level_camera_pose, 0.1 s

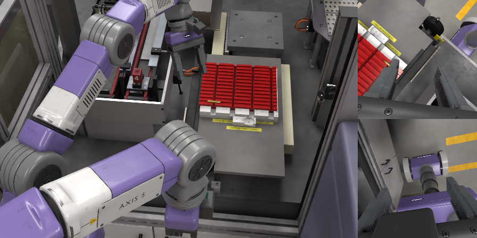R -7 729 394, 0 100 0, -12 0 -99, 94. L 14 890 980, 19 88 -43, -91 0 -41, 59. Camera 1061, -2 74 67, 100 2 0
R498682348500600500488500401094 L504723495519588457409500459059

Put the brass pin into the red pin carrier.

L509729498537583458425500434052
